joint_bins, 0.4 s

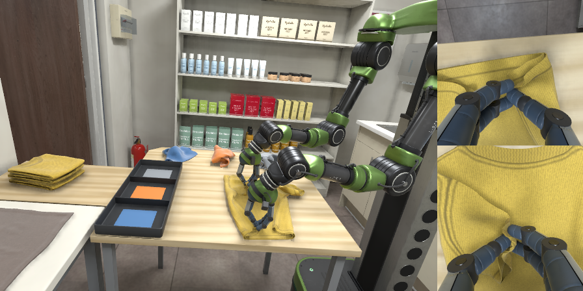R joints -25 17 84 -13 -63 -160, 596 -2 27, 0 0 -100, -99 -13 0, 0, tips 0 -6 146, 12 5 148, -12 6 147. L joints 9 11 93 14 -66 159, 596 277 27, 0 0 -100, 98 -18 0, 0, tips 0 4 145, 12 -4 148, -12 -2 146. Torso joints 646. Base. Camera 776 965 534, -5 -94 -34, -100 2 8

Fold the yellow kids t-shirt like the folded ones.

128 128 128 128 128 128 1 128 128 128 128 128 128 128 128 128 129 130 130 128 124 128 0 128 123 123 128 132 125 128 132 125 128 128 128 128
